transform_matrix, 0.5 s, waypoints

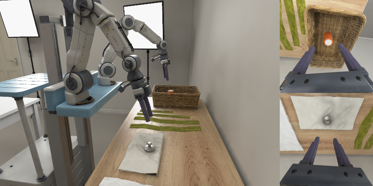R 620 -226 1053, 30 -4 -95, 11 99 0, 44. L 669 399 1104, 15 4 -99, -23 97 1, 76. Camera 714 -944 1374, -18 94 -28, 98 18 -1
right matrix: -0.946 0.114 0.304 0.620 0.109 0.993 -0.035 -0.226 -0.306 0.000 -0.952 1.053; gripper: 0.044
left matrix: -0.962 -0.227 0.154 0.669 -0.223 0.974 0.042 0.399 -0.160 0.006 -0.987 1.104; gripper: 0.076

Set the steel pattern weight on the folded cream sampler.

done
